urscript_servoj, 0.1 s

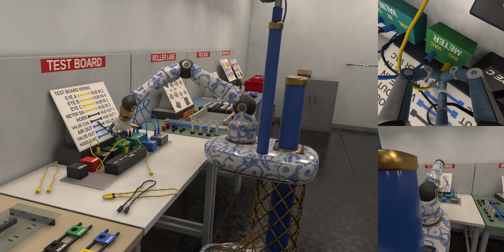R joints 3 58 39 82 -84 60 -10, 687 108 97, 47 -36 -81, 22 93 -29, 1, tips 0 -8 133, 6 4 129, -7 8 135. Torso joints 588. Base. Camera -187 1570 597, 31 -92 -25, -94 -33 5
servoj([0.0475, 1.0112, 0.6857, 1.4300, -1.4693, 1.0388, -0.1791])
rq_move(254)
set_thumb([0.000, -0.008, 0.133])
set_index([0.006, 0.004, 0.129])
set_middle([-0.007, 0.008, 0.135])
set_torso([0.588])
set_base([0.000, 0.000, 0.0000])

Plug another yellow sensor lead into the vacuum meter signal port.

servoj([0.0509, 1.0165, 0.6893, 1.4241, -1.4586, 1.0393, -0.1927])
rq_move(251)
set_thumb([0.000, 0.007, 0.121])
set_index([-0.005, -0.004, 0.119])
set_middle([0.012, -0.008, 0.115])
